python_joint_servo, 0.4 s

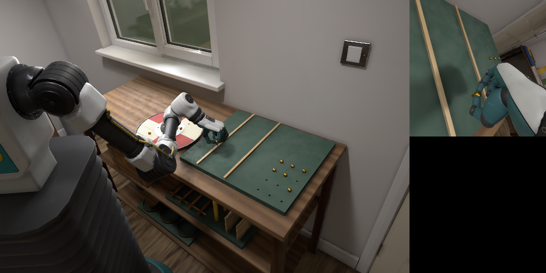R joints 4 27 86 -14 -99 81, 336 -517 88, -21 -5 -98, 0 -100 5, 3, tips 18 34 106, 18 58 108, 7 45 63, -10 43 56, -22 42 51. Torso joints 460. Base. Camera -559 -538 814, 79 6 -60, 0 -99 -11
arm.servo_j([0.072, 0.466, 1.507, -0.252, -1.731, 1.409])
arm.gripper.move(0.003)
arm.move_thumb(0.018, 0.034, 0.106)
arm.move_index(0.018, 0.058, 0.108)
arm.move_middle(0.007, 0.045, 0.063)
arm.move_ring(-0.010, 0.043, 0.056)
arm.move_little(-0.022, 0.042, 0.051)
torso.move(0.460)
base.move(0.000, 0.000, 0.000)

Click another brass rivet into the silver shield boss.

arm.servo_j([0.192, 0.227, 1.454, -0.506, -1.586, 1.156])
arm.gripper.move(0.000)
arm.move_thumb(0.019, 0.040, 0.103)
arm.move_index(0.019, 0.051, 0.104)
